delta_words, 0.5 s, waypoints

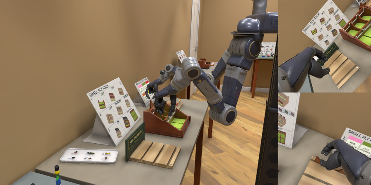R 84 480 1636, -12 94 -32, -93 1 38, 20, tips 15 30 124, 23 64 126, 6 64 125, -10 40 66, -21 39 60. L 114 357 981, 0 100 0, 81 0 -59, 24, tips 15 -27 124, 23 -66 126, 7 -66 125, -10 -40 66, -22 -39 59. Base. Camera 576, 0 26 96, 100 0 0

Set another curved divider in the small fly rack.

R right 4 down 38 near 3 tipaway 1 tipleft 3t500500500i500500500m500500500l500500500 L right 0 open 1t500501500i499499500r500500499l500500500 B500500500
